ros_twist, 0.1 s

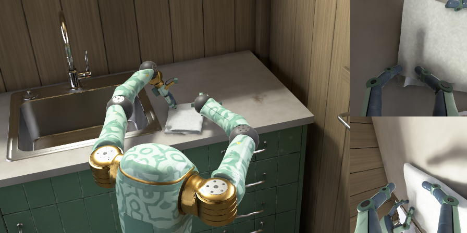R 595 167 947, 73 47 -50, -42 -27 -87, 36, tips 0 -24 97, 0 23 97. L 584 277 926, 25 -41 -88, -86 -51 0, 16, tips 0 13 96, 0 -13 96. Camera -764 -604 1856, 71 47 -52, 51 -86 -7

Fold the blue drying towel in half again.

right_twist: {linear: {x: 0.000, y: 0.000, z: 0.000}, angular: {x: 0.00, y: 0.00, z: 0.00}}
right_gripper: {position: 0.036}
right_thumb: {thumb_x: 0.000, thumb_y: 0.000, thumb_z: 0.000}
right_index: {index_x: 0.000, index_y: 0.000, index_z: 0.000}
left_twist: {linear: {x: -0.005, y: 0.004, z: -0.010}, angular: {x: 0.00, y: 0.00, z: 0.00}}
left_gripper: {position: 0.016}
left_thumb: {thumb_x: 0.000, thumb_y: 0.000, thumb_z: 0.000}
left_index: {index_x: 0.000, index_y: 0.000, index_z: 0.000}
